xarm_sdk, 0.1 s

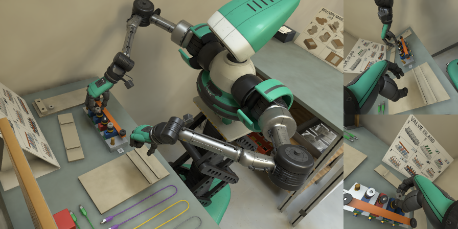R 509 -190 975, 0 -1 -100, 100 -1 0, 15, tips 15 33 125, 23 63 125, 6 63 126, -10 42 56, -22 42 51. L 445 92 1012, 1 -1 -100, -28 96 -1, 34, tips 15 -23 124, 23 -71 125, 6 -71 125, -10 -40 66, -21 -39 60. Base. Camera 800 638 1801, -46 -57 -68, -85 50 16
right.set_servo_cartesian([508.7, -189.6, 975.1, 179.9, 0.4, 89.2])
right.set_gripper_position(133)
right.move_thumb(15.1, 32.7, 124.5)
right.move_index(23.3, 62.7, 125.0)
right.move_middle(5.8, 62.7, 126.0)
right.move_ring(-9.8, 41.9, 56.3)
right.move_little(-21.9, 41.8, 50.9)
left.set_servo_cartesian([445.3, 92.4, 1012.2, -179.3, 0.6, -163.7])
left.set_gripper_position(297)
left.move_thumb(15.0, -22.7, 124.1)
left.move_index(23.4, -71.2, 125.2)
left.move_middle(6.2, -71.1, 125.2)
left.move_ring(-9.9, -40.2, 66.1)
left.move_little(-21.0, -39.1, 59.8)
base.move(0.0, 0.0, 0.0)

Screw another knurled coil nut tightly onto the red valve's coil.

right.set_servo_cartesian([494.6, -162.6, 972.4, 179.9, 0.2, 91.2])
right.set_gripper_position(1)
right.move_thumb(16.0, 44.2, 121.3)
right.move_index(22.9, 58.0, 123.9)
right.move_middle(5.6, 55.6, 123.5)
right.move_ring(-9.9, 41.7, 56.6)
right.move_little(-21.3, 41.0, 51.4)
left.set_servo_cartesian([445.5, 92.3, 1012.4, -179.2, 0.6, -163.7])
left.move_thumb(15.1, -22.4, 124.1)
left.move_index(23.4, -70.8, 125.1)
left.move_ring(-10.0, -40.2, 65.9)
left.move_little(-21.6, -39.1, 59.2)
base.move(0.1, 0.0, 0.0)
